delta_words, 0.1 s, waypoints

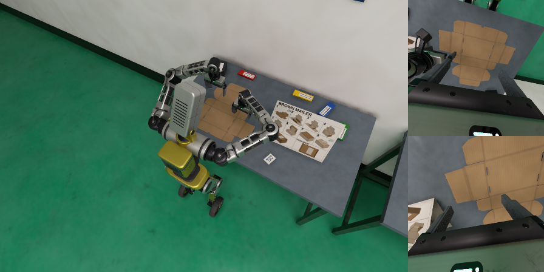R 135 1277 871, -6 100 4, -84 -7 53, 110. L -26 1064 911, 0 100 0, -84 0 54, 110. Base. Camera 1459, -8 87 49, 100 9 0

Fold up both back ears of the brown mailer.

R right 1 down 2 away 2 tipaway 0 L left 1 down 4 away 3 B500500500
